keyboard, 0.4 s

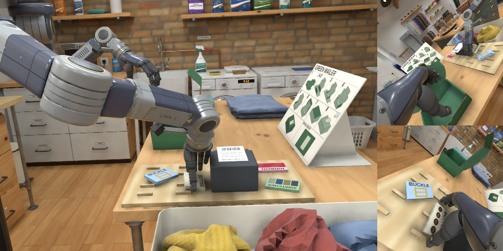R -10 389 833, -4 100 2, -6 -2 100, 96, tips 15 -11 123, 21 104 125, 4 106 125, -12 105 121, -28 105 102. L -174 193 1199, 20 97 -10, -87 23 45, 75, tips 15 -2 124, 21 -92 125, 4 -91 126, -12 -92 121, -28 -94 108. Base. Camera 1283, -1 28 96, 100 5 0

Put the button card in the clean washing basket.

R> x30 thumb 0 9 1 index -1 -9 1 middle 0 -9 0 ring 0 -10 0 little 1 -8 4
